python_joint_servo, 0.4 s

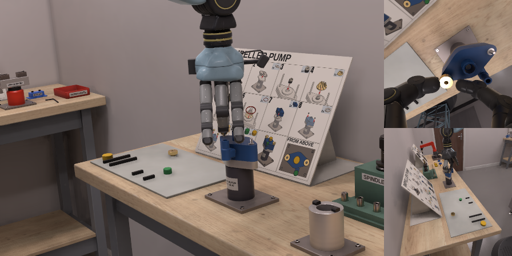R joints 73 75 68 90 107 -68 -58, 670 -412 1001, 0 0 -100, -36 -93 0, 25, tips 0 -25 158, 30 125 157, 0 23 160, -30 124 157. Torso joints 681. Base. Camera 226 -1652 1334, 28 93 -24, 95 -31 -8
arm.servo_j([1.280, 1.304, 1.179, 1.578, 1.859, -1.192, -1.018])
arm.gripper.move(0.025)
arm.move_thumb(0.000, -0.025, 0.158)
arm.move_index(0.030, 0.125, 0.157)
arm.move_middle(0.000, 0.023, 0.160)
arm.move_ring(-0.030, 0.124, 0.157)
torso.move(0.681)
base.move(0.000, 0.000, 0.000)

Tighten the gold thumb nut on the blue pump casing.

arm.servo_j([1.279, 1.304, 1.178, 1.582, 1.858, -1.190, -1.012])
arm.gripper.move(0.019)
arm.move_thumb(0.000, -0.024, 0.157)
arm.move_middle(0.000, 0.021, 0.159)
